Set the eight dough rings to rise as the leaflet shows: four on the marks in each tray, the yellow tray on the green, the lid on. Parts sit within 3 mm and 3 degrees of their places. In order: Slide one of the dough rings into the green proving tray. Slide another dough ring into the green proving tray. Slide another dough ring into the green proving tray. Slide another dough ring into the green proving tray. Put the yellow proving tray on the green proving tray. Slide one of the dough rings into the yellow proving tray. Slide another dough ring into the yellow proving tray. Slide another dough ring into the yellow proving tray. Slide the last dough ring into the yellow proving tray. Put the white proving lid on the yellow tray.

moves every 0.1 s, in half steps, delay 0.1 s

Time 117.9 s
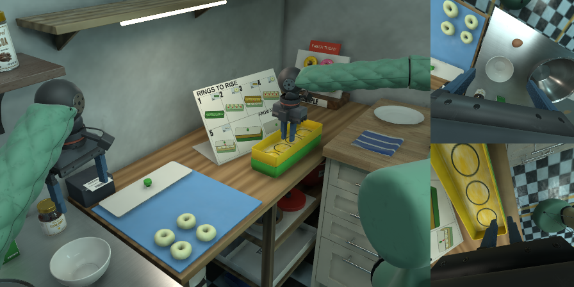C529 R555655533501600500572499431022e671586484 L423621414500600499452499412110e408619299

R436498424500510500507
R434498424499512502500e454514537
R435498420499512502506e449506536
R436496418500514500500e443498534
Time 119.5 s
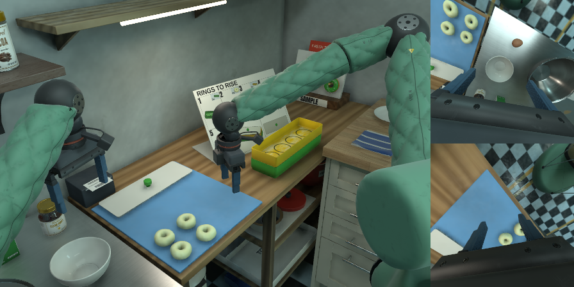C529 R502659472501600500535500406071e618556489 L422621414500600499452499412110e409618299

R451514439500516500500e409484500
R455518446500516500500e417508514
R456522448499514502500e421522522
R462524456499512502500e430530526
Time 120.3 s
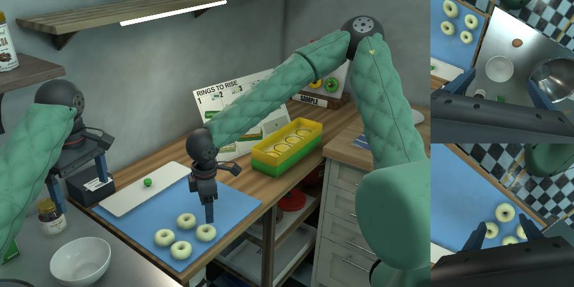C529 R487669454500600500517500401071e594560493 L422621414500600499452499412110e409618299

R494522490500504500500
R498516493
R501510496
hold
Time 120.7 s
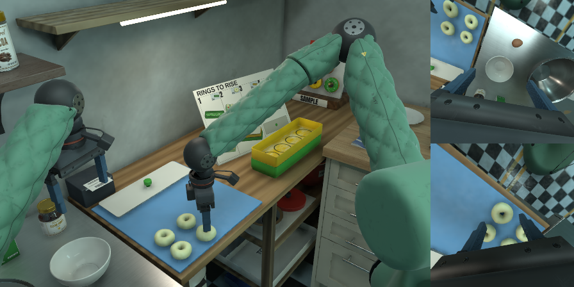C529 R486674453500600500515500401071e591561494 L422621414500600499452499412110e409618299

hold
hold
hold
Re479484486
Re472460467
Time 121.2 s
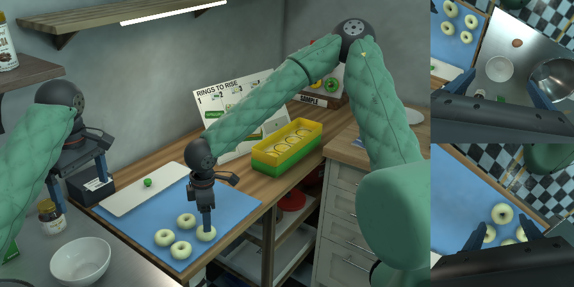C529 R486674453500600499515499401071e590560493 L423621414500600499452499412110e409618299

Re467448455
Re465448455
Re461450454
Re464460459
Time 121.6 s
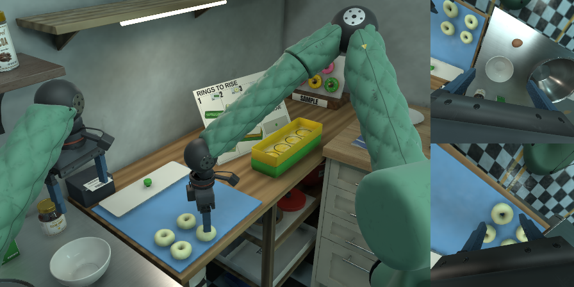C529 R486674453500600500515500401071e586548483 L422621414500600499452499412110e409618299

hold
hold
hold
R501504498
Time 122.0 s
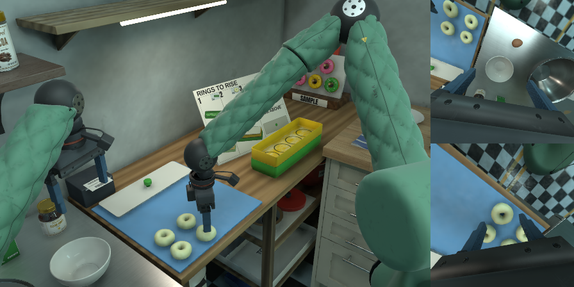C529 R486674453500600499515499401071e585545479 L422621414500600499452499412110e409618300

R501512496e480526521
R501524496e481544538
R501532498e482558549
R502536499e482562549
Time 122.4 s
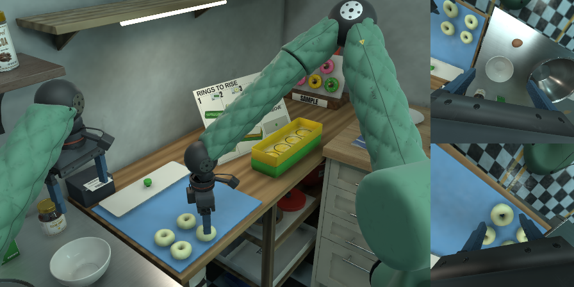C529 R486678453500600500515500401071e584551485 L422621414500600499452499412110e409618299

R502536499e483562547
R501528496e483554539
R501518498e484542529
R501508498
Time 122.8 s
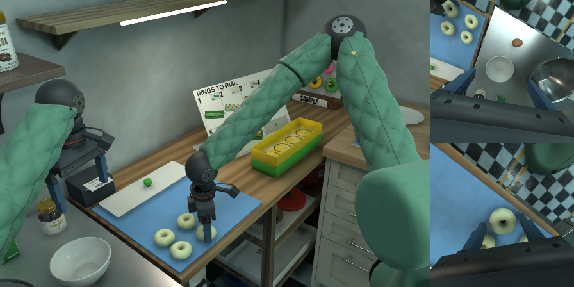C529 R486685453500600499515499401071e583560492 L423621414500600499452499412110e409618299

hold
hold
R501496496500500500491
hold
hold
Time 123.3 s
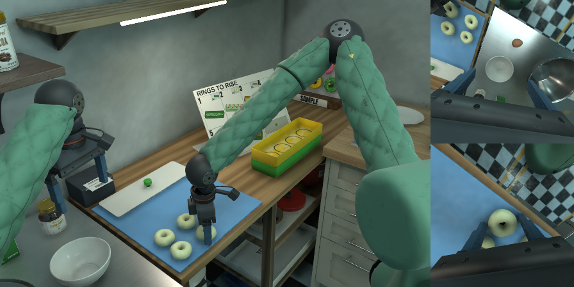C529 R486686453500600499515499401071e583561493 L423621414500600499452499412110e409618299

hold
R501498498500500500494
hold
R501496498500500500496
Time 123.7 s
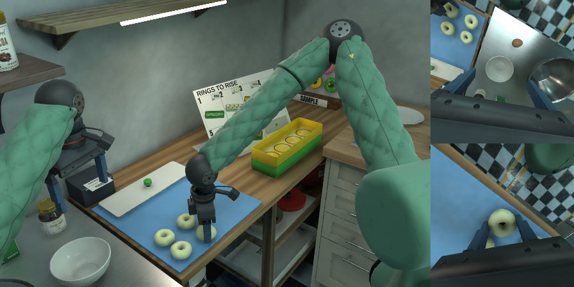C529 R486686453500600499515499401056e583561493 L423621414500600499452499412110e409618299

hold
hold
hold
Re492518512
R502492499e497526518
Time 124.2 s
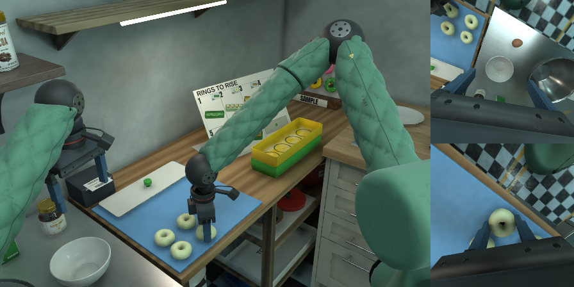C529 R486685453500600499515499401052e584562493 L423621414500600499452499412110e409618299

R502484499e503528519
R501476496e504522516
R501470496e504512507
R501462498e506502502
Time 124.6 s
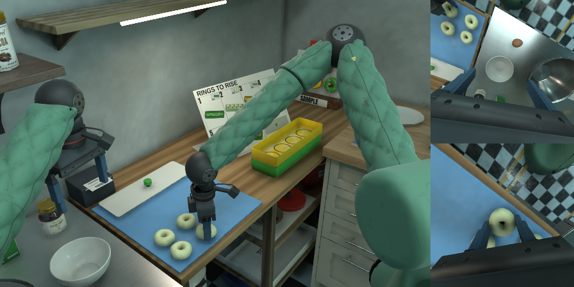C529 R486683453500600499515499401052e587565496 L423621414500600499452499412110e409618299

R502454499
R502450499
R505446504
R507444506
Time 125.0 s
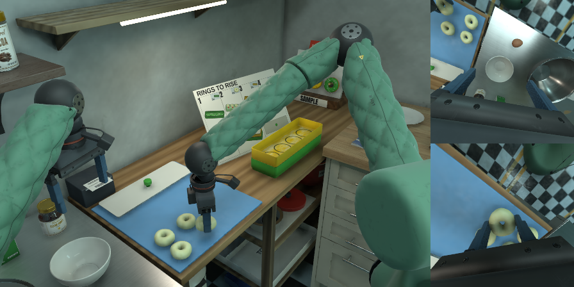C529 R487674454500600499515499401052e593563495 L423621414500600499452499412110e409618299

R511438511
R515432514
R521434522
R527440530
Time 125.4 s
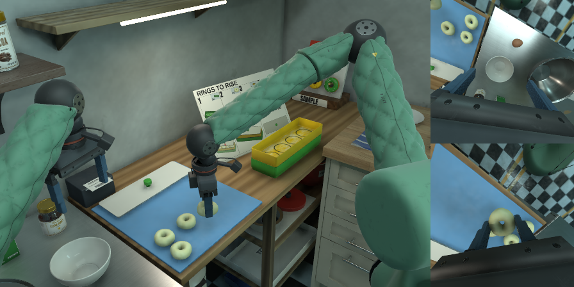C529 R489661457500600499515499401052e603562495 L423621414500600499452499412110e409618299

R538458544
R545472556
R550486566
R553492571
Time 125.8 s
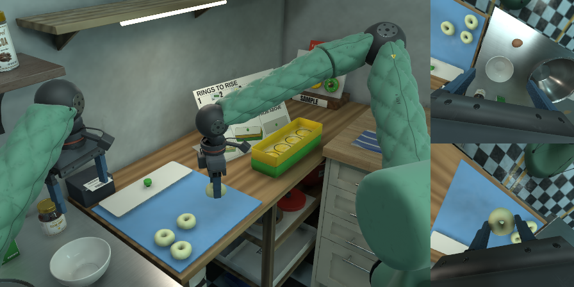C529 R497654467500600499515499401052e618568497 L423621414500600499452499412110e409618299

R554494573
R552492573
R554494573e559566518
R558496574
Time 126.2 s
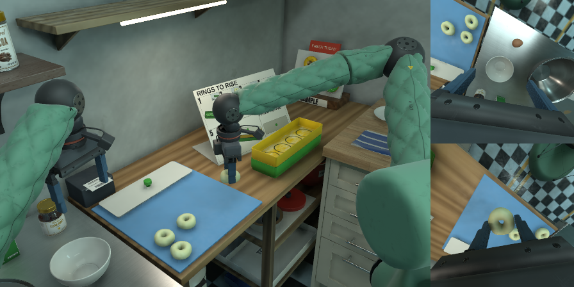C529 R508653483500600499515499401052e634582501 L423621414500600499452499412110e409618299

R560496577
R561494579
R561494581
R561494586
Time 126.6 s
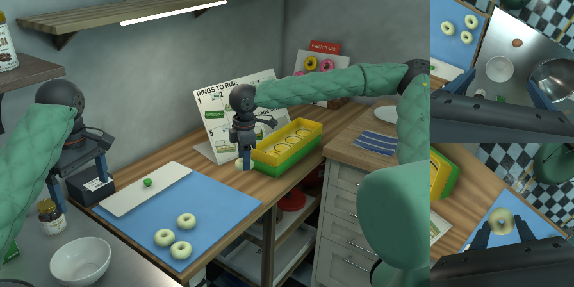C529 R518653497500600499515499401052e645595503 L423621414500600499452499412110e408618299

R564494584
R565496580e534618512
R561498571
R555502565
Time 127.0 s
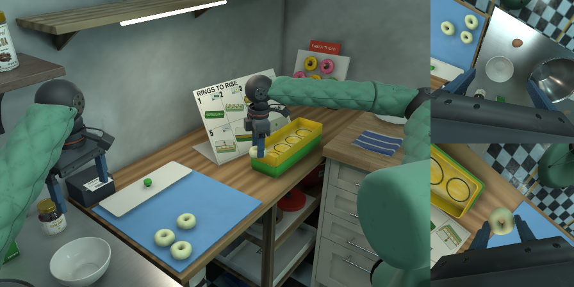C529 R531653514500600499516499401052e656619505 L423621414500600499452499412110e408618299

R553502564e495626505
R557500572e499592498
R564498578e508548492
R564494578e517514490
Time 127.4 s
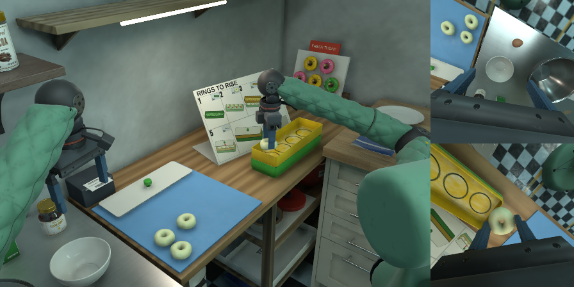C529 R543654531499600498515498401052e656654505 L422621414500600499452499412110e408618299

R558494574e524492490
R556492574e525478490
R556492574e523472492
R555494571e516480494
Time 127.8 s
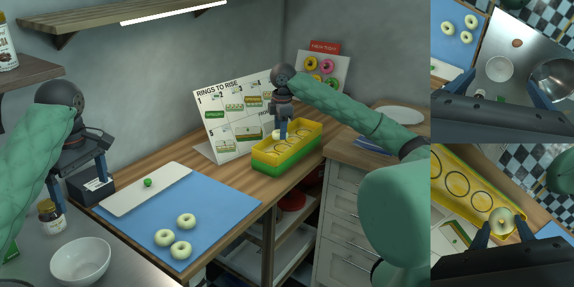C529 R555654547500600498515499401052e661655503 L423621414500600499452499412110e408618299

R555492569e514478495
R554494567e511480497
R552496566
R548496565
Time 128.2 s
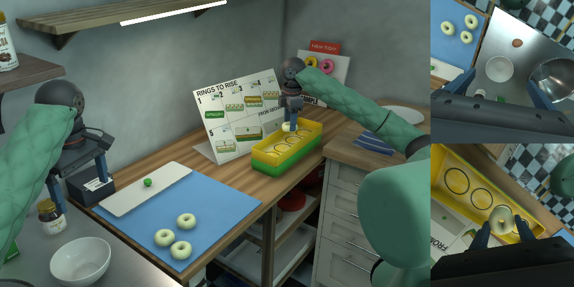C529 R566654562500600499515499401052e664653501 L423621414500600499452499412110e408619299

R546496560e497484503
R543498555e499480502
R542498551
R539498546
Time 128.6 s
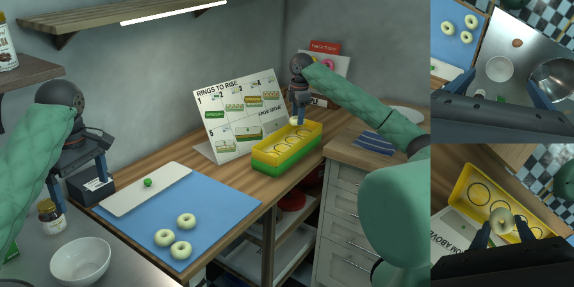C529 R575654575500600499515499401052e664652501 L423621414500600499452499412110e408618299

R534502543
R531506540
R528512533
R522516525
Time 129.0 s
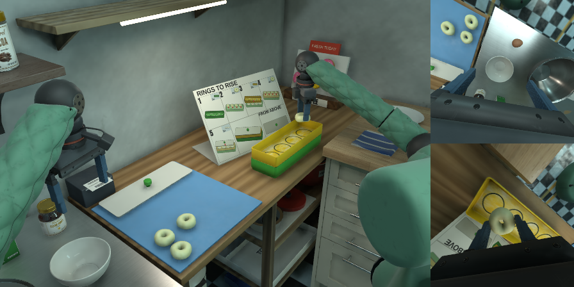C529 R581655583500600499515499401052e664652501 L423621414500600499452499412110e408618299

R516518517
R510518509
R507516504
R504510501
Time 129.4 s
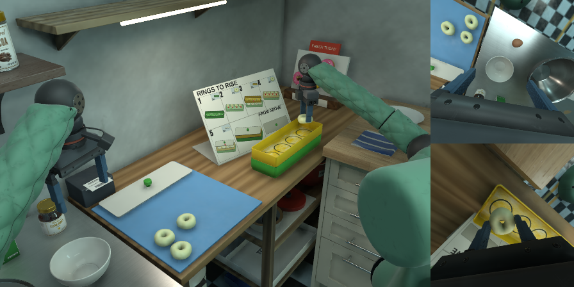C529 R585660588500600499515499401052e664654501 L423621414500600499452499412110e408618299

R502504499
R501500498
hold
hold
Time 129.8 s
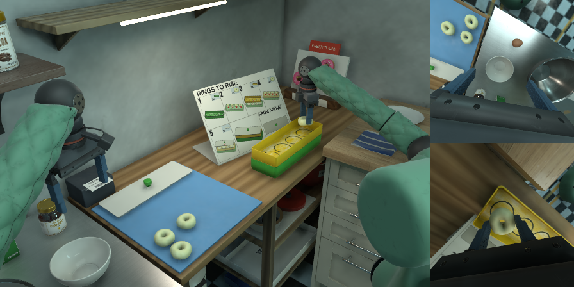C529 R585662588500600499515499401052e665655501 L423621414500600499452499412110e408618299

hold
Re499482502
hold
Re499474504
hold
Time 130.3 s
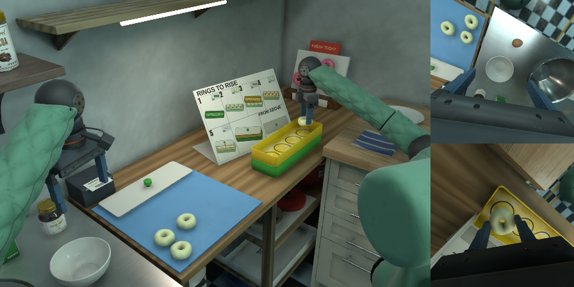C529 R585662588500600499515499401052e665653500 L423621414500600499452499412110e408618299

Re499472504
hold
Re496474505
R501494496
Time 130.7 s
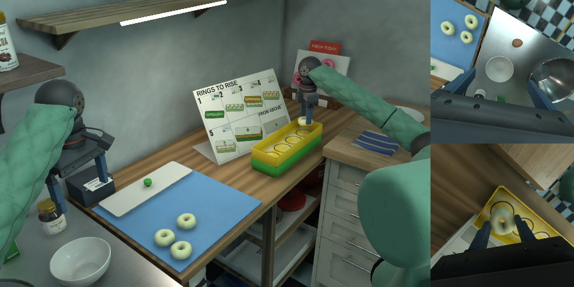C529 R585662588500600499515499401052e666650500 L423621414500600499452499412110e408619299

Re496474505
hold
Re497478503
hold
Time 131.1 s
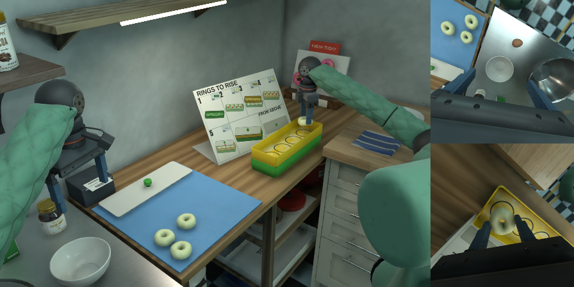C529 R585662588500600499515499401052e667648500 L423621414500600499452499412110e408618299

Re494478507
hold
hold
Re495484505
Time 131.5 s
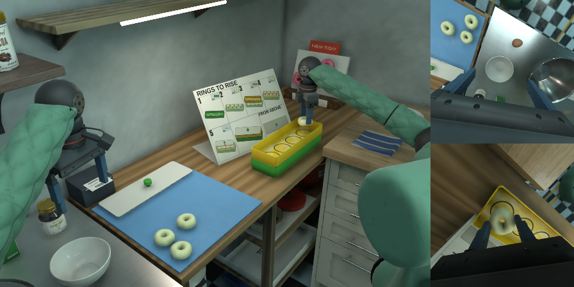C529 R585662588500600499515499401052e668646499 L423621414500600499452499412110e408618299

hold
hold
Re494486507
hold
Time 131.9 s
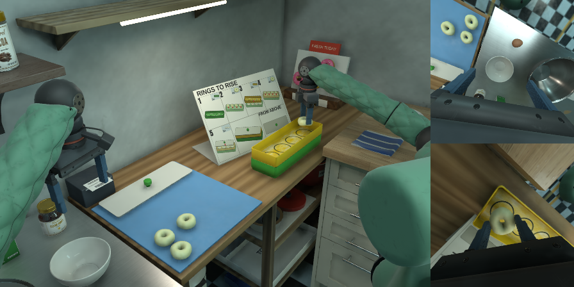C529 R585662588500600499515499401052e669645499 L423621414500600499452499412110e408618298

hold
hold
hold
R501500496
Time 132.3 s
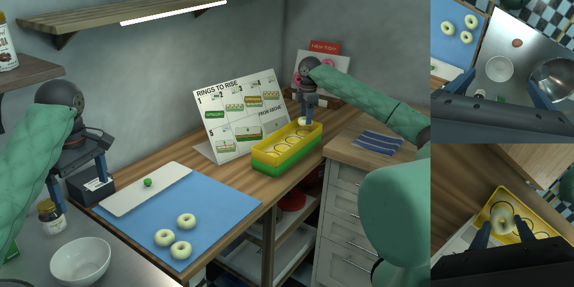C529 R585662588500600499515499401052e669644499 L423621414500600499452499412110e408618299

R499506496
R499516498
R499524498e491506504
R499530498e493514502
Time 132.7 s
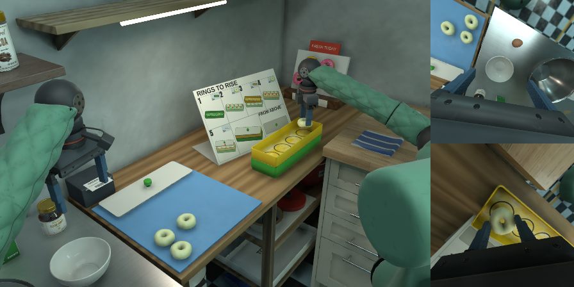C529 R585665588500600499515499401052e669645499 L423621414500600499452499412110e408618299

R499528498e493514502
R501530496
R501526496
R501520496
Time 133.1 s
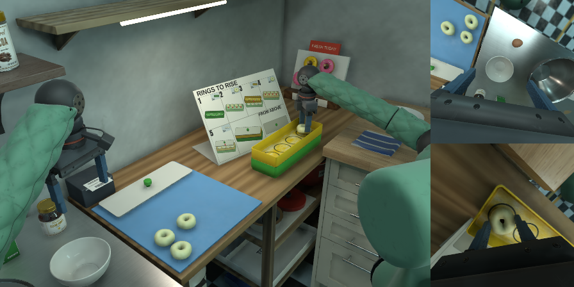C529 R585672588500600499515499401052e670648498 L423621414500600499452499412110e408618299

R501510498
R501504498e488502507
hold
hold
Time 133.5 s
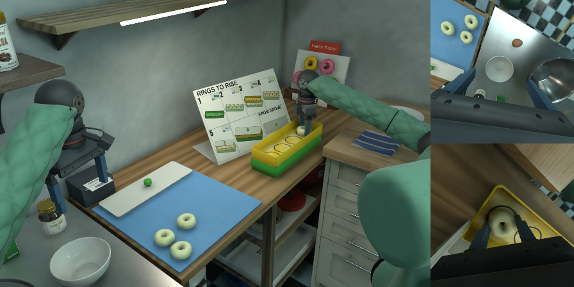C529 R585675588500600499515499401052e670649498 L422621414500600499452499412110e408618299

hold
R501496496500500500507
hold
hold
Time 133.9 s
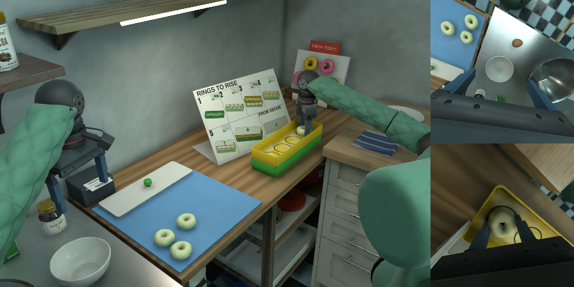C529 R585675588500600499515499401059e670649498 L423621414500600499452499412110e408618299

hold
R501496498500500500508
hold
hold
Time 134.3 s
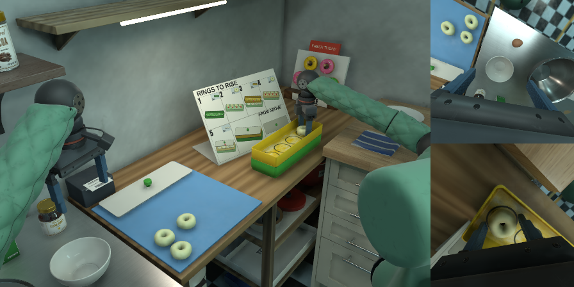C529 R585675588500600499515499401067e670649498 L423621414500600499452499412110e408618299

hold
R501486496
R501476496
R501466496
R501458496
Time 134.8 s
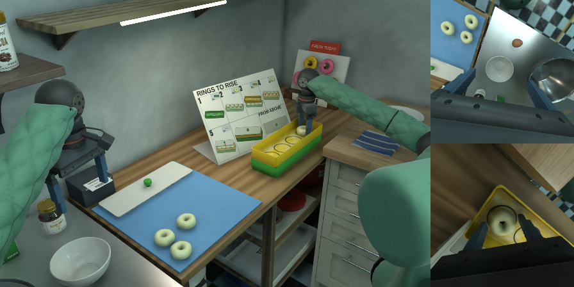C529 R585671588500600499515499401067e669649498 L423621414500600499452499412110e408618299

R501452496
R501452498500500500504
R499462498
R499470498
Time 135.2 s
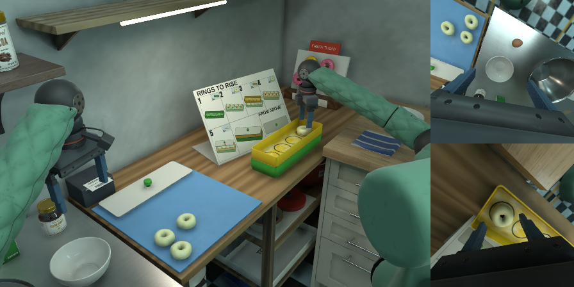C529 R585663588500600499515499401071e667647500 L423621414500600499452499412110e408618299

hold
hold
hold
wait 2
R499494496
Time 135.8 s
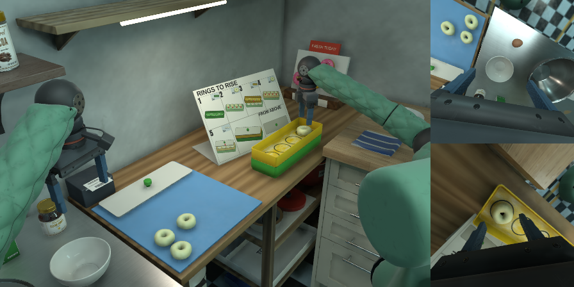C529 R585661588500600499515499401071e667647500 L423621414500600499452499412110e408618299

R493492496502500501500
R483490493
R469488491504498501500
R453484489503496503500
